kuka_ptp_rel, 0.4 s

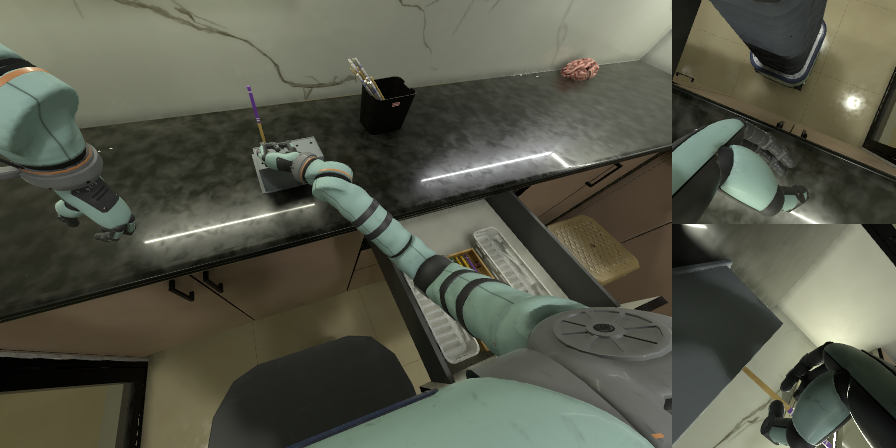R joints 40 17 -25 100 26 -33 -69, 636 -25 325, 100 -1 -4, 1 100 1, 6, tips 15 26 91, 15 53 92, 6 37 62. L joints 93 72 -67 120 -132 130 92, 430 269 377, 22 74 -63, 24 59 77, 21, tips 13 -23 104, 17 -56 106, 3 -56 105. Torso joints 196. Base. Camera 163 -21 682, 50 -19 -84, -28 -96 5

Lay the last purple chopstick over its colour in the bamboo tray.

R: PTP_REL {A1 1.78, A2 -2.66, A3 -0.89, A4 -3.80, A5 -3.11, A6 2.71, A7 -1.25}
R: GRIP(5.8)
